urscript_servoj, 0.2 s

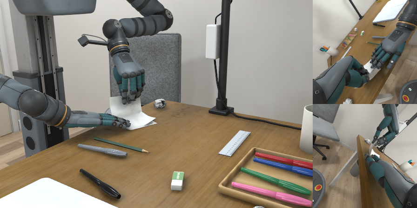R joints -20 36 -22 98 -93 40 94, 253 -101 700, 11 27 -96, 33 90 29, 29, tips 55 104 74, 27 143 96, 5 153 102, -18 145 98, -40 123 85. L joints 36 39 -96 132 -3 -78 74, 263 23 802, 0 0 -100, -90 43 0, 0, tips 14 -39 125, 22 -50 126, 4 -49 126, -13 -47 122, -28 -49 109. Torso joints 754. Camera 869 -703 1085, -54 79 -30, 83 56 -2
servoj([-0.3428, 0.6247, -0.3791, 1.7057, -1.6246, 0.7054, 1.6390]) # right
rq_move(177) # right
set_thumb([0.055, 0.104, 0.074]) # right
set_index([0.027, 0.143, 0.096]) # right
set_middle([0.005, 0.153, 0.102]) # right
set_ring([-0.018, 0.145, 0.098]) # right
set_little([-0.040, 0.123, 0.085]) # right
servoj([0.6256, 0.6755, -1.6720, 2.3074, -0.0571, -1.3655, 1.2839]) # left
rq_move(255) # left
set_thumb([0.014, -0.039, 0.125]) # left
set_index([0.022, -0.050, 0.126]) # left
set_middle([0.004, -0.049, 0.126]) # left
set_ring([-0.013, -0.047, 0.122]) # left
set_little([-0.028, -0.049, 0.109]) # left
set_torso([0.754])

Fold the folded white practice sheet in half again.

servoj([-0.3329, 0.6295, -0.3970, 1.7056, -1.6768, 0.7027, 1.6883]) # right
rq_move(217) # right
set_thumb([0.056, 0.104, 0.074]) # right
set_middle([0.005, 0.141, 0.113]) # right
set_ring([-0.018, 0.144, 0.097]) # right
servoj([0.6836, 0.6386, -1.6175, 2.2727, 0.1402, -1.3889, 1.2308]) # left
set_thumb([0.016, -0.055, 0.119]) # left
set_index([0.021, -0.042, 0.122]) # left
set_middle([0.004, -0.046, 0.123]) # left
set_little([-0.028, -0.050, 0.109]) # left
